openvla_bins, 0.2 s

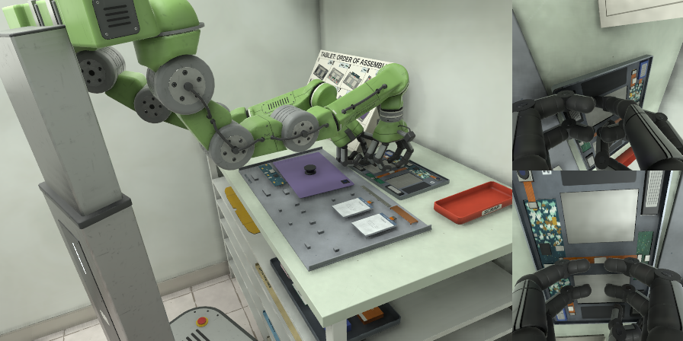R 386 -9 1085, 13 89 45, -93 26 -25, 16, tips 18 -16 131, 18 16 131, -18 16 130, -18 -16 130. L 332 -31 1135, 61 71 35, 78 -62 -10, 0, tips 0 -1 146, 18 -11 108, -18 -11 108, -18 11 108. Base. Camera 540, -12 -89 -45

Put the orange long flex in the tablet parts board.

126 131 129 128 126 127 33 128 128 128 128 128 128 128 128 128 128 128 128 128 128 128 128 128 128 0 129 129 129 128 128 128 128 128 128 128 128 128 128 128 128
